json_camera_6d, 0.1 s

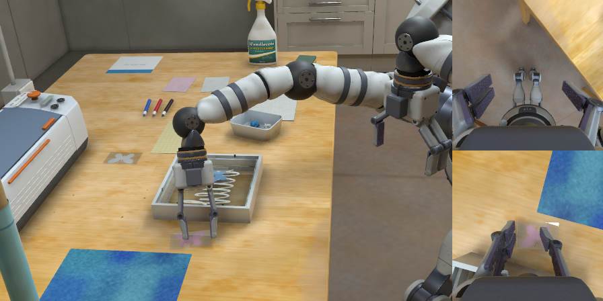R -58 170 1246, 9 99 5, -99 9 -5, 47. L 332 13 1071, 7 87 49, -57 -37 74, 120. Camera 773, -8 -87 -48
{"right": {"position": [-0.058, 0.170, 1.246], "rotation": [0.056, 0.049, -0.997, -0.994, 0.094, -0.051], "gripper": 0.047}, "left": {"position": [0.332, 0.013, 1.071], "rotation": [-0.820, 0.328, -0.470, -0.569, -0.365, 0.737], "gripper": 0.120}}

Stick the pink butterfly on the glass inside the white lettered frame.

{"right": {"position": [-0.067, 0.179, 1.250], "rotation": [0.064, 0.050, -0.997, -0.995, 0.076, -0.060], "gripper": 0.046}, "left": {"position": [0.330, 0.014, 1.071], "rotation": [-0.819, 0.330, -0.469, -0.569, -0.364, 0.737], "gripper": 0.120}}
